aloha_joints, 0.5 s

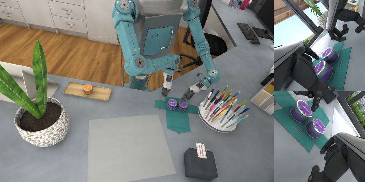R joints 66 11 -99 105 34 -112 127, 376 -59 23, -13 -8 -99, 82 -57 -6, 23, tips 16 20 106, 17 72 107, 6 44 75. L joints 41 22 -43 76 93 -57 -70, 498 29 46, 5 -42 -91, -11 90 -42, 55, tips 15 1 124, 15 -94 125, 6 -44 74. Torso joints 284. Base. Camera 851 -627 773, -54 40 -74, 48 87 12
[0.721, 0.385, -0.748, 1.324, 1.628, -0.989, -1.225, 0.57, 0.015, 0.001, 0.124, 0.015, -0.094, 0.125, 0.006, -0.044, 0.074, 1.150, 0.197, -1.735, 1.833, 0.599, -1.955, 2.211, 0.24, 0.016, 0.020, 0.106, 0.017, 0.072, 0.107, 0.006, 0.044, 0.075, 0.284, 0.000, 0.000, 0.000]

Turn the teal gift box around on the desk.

[0.719, 0.376, -0.747, 1.300, 1.632, -0.987, -1.249, 0.57, 0.015, 0.001, 0.124, 0.015, -0.094, 0.125, 0.006, -0.044, 0.075, 1.130, 0.184, -1.755, 1.776, 0.576, -1.906, 2.204, 0.22, 0.016, 0.021, 0.106, 0.017, 0.073, 0.108, 0.006, 0.043, 0.074, 0.284, 0.000, 0.000, 0.000]
